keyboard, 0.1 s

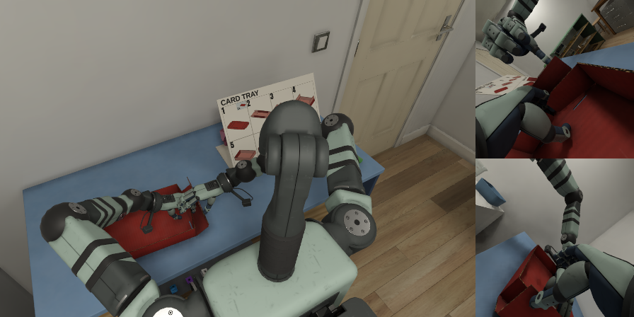R -134 806 576, -52 83 -22, -76 -56 -33, 75, tips 13 -5 104, 18 83 106, 3 83 105, -10 84 103. L -174 891 625, 29 95 13, -87 32 -37, 35, tips 13 -16 102, 17 -64 105, 3 -64 105, -11 -64 102. Base. Camera 911, 0 71 71, 100 0 0

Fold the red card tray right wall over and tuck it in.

R> x3 L> z10
